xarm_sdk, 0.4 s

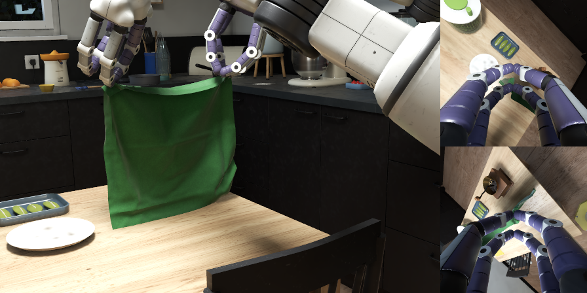R 886 -77 1127, 32 21 -92, -89 -27 -37, 0, tips 29 -11 236, 29 13 235, -29 11 236, -29 -9 236. L 1059 197 1136, 51 -7 -86, 21 -95 21, 0, tips 29 8 236, 29 -11 237, -29 -12 235, -29 8 234. Camera 131 1174 1232, 51 -83 -21, -85 -52 -2
right.set_servo_cartesian([886.0, -76.7, 1127.0, -158.1, 5.9, -70.9])
right.set_gripper_position(0)
right.move_thumb(29.1, -11.2, 235.9)
right.move_index(29.5, 13.0, 235.3)
right.move_middle(-29.5, 10.6, 235.8)
right.move_ring(-29.5, -9.1, 236.2)
left.set_servo_cartesian([1058.6, 197.4, 1135.8, 166.2, -28.1, 19.2])
left.set_gripper_position(0)
left.move_thumb(29.3, 8.1, 235.7)
left.move_index(29.5, -10.6, 236.5)
left.move_middle(-29.5, -11.7, 235.4)
left.move_ring(-29.5, 8.1, 234.3)

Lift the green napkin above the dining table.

right.set_servo_cartesian([885.9, -76.8, 1127.0, -158.1, 5.9, -70.9])
right.move_thumb(29.9, 3.0, 229.8)
right.move_index(29.5, -4.3, 228.0)
right.move_middle(-29.5, -7.7, 227.4)
right.move_ring(-29.5, 10.4, 227.7)
left.set_servo_cartesian([1058.6, 197.5, 1135.8, 166.2, -28.1, 19.2])
left.move_thumb(29.3, -17.6, 222.5)
left.move_index(29.5, 27.9, 216.0)
left.move_middle(-29.5, 22.6, 217.0)
left.move_ring(-29.5, -24.1, 216.9)
